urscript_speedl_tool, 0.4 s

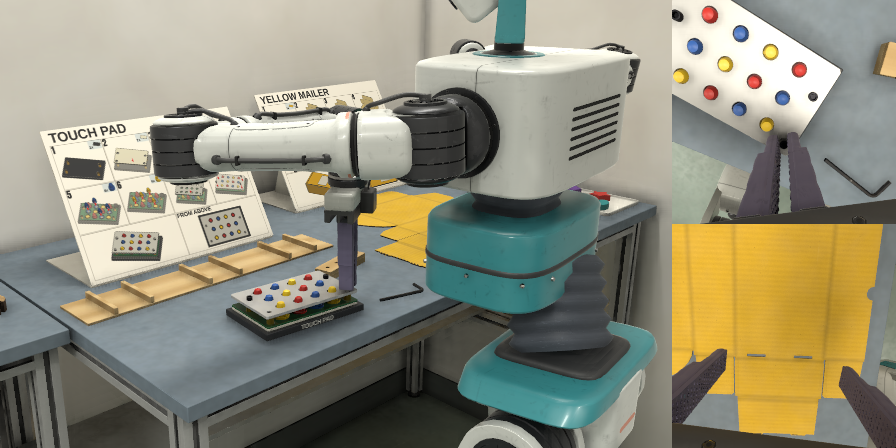R 262 405 1557, 0 100 0, 61 0 -79, 126. L 20 479 1195, 0 100 0, 23 0 97, 10. Base. Camera 1354, 0 30 95, 100 0 0

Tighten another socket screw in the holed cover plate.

speedl(in_tool([0.000, 0.000, 0.000, 0.00, 0.00, 0.00]), a=5) # right
rq_move(5) # right
speedl(in_tool([-0.001, 0.000, 0.001, 0.00, 0.00, -0.04]), a=5) # left
rq_move(207) # left
set_base([0.000, 0.000, 0.000])
